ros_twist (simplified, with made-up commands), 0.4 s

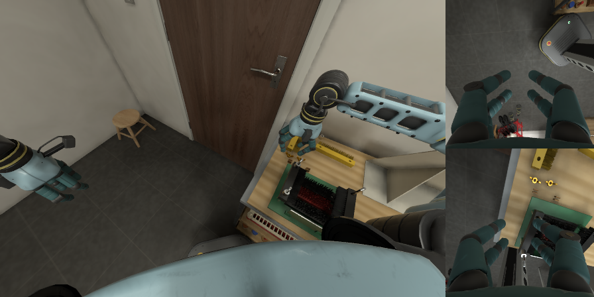R 378 -314 191, 0 0 -100, -45 -89 0, 42, tips 18 -30 132, 19 28 132, -19 28 132, -19 -28 131. L 347 348 233, 0 0 -100, -76 -65 0, 27, tips 19 21 131, 19 -22 131, -19 -21 131, -19 21 131. Base. Head -11 54. Camera 124 -14 611, 57 -12 -81, -20 -98 0

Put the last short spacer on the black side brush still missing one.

right_twist: {linear: {x: 0.010, y: -0.253, z: -0.084}, angular: {x: -0.01, y: 0.00, z: -1.62}}
right_gripper: {position: 0.069}
right_thumb: {thumb_x: 0.000, thumb_y: 0.000, thumb_z: 0.000}
right_index: {index_x: 0.000, index_y: 0.000, index_z: 0.000}
right_middle: {middle_x: 0.000, middle_y: 0.003, middle_z: -0.002}
right_ring: {ring_x: 0.000, ring_y: -0.003, ring_z: 0.000}
left_twist: {linear: {x: -0.001, y: -0.001, z: 0.000}, angular: {x: 0.00, y: 0.00, z: 0.00}}
left_gripper: {position: 0.027}
left_thumb: {thumb_x: 0.000, thumb_y: 0.000, thumb_z: 0.000}
left_index: {index_x: 0.000, index_y: 0.000, index_z: 0.000}
left_middle: {middle_x: 0.000, middle_y: 0.000, middle_z: 0.000}
left_ring: {ring_x: 0.000, ring_y: 0.000, ring_z: 0.000}
cmd_vel: {linear: {x: 0.000, y: 0.000}, angular: {z: 0.000}}
head: {pan: 0.00, tilt: 0.00}
